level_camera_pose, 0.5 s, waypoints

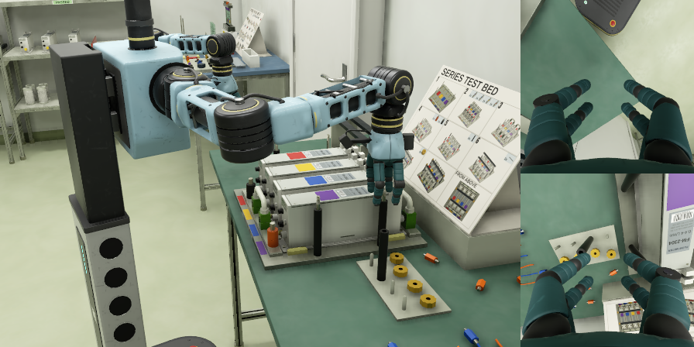R 234 465 991, 1 100 0, 0 0 100, 42, tips 19 -29 131, 19 29 131, -19 28 131, -19 -29 131. L -125 480 1603, 0 100 0, -86 0 51, 43, tips 19 29 131, 19 -30 131, -19 -29 131, -19 29 131. Base. Camera 645, -1 39 92, 100 3 0
R559616498501600500500500600042t500500500i500500500m500500500r500500500 L469620651500600500414500551043t500500500i500500500m500500500r500500500 B500500500

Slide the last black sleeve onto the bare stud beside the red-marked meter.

R556619490500600499581500558041
